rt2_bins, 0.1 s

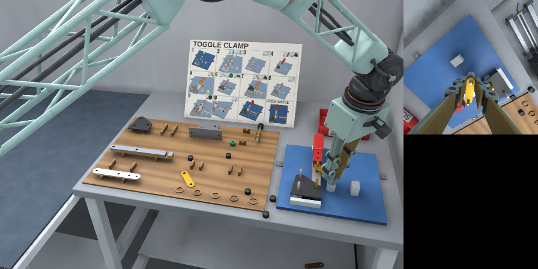R 196 -942 71, 16 5 -99, -23 97 1, 21. Base. Camera -472 -406 744, 81 -20 -55, -28 -96 -6

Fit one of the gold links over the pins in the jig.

0 128 128 126 128 128 128 255 128 128 128
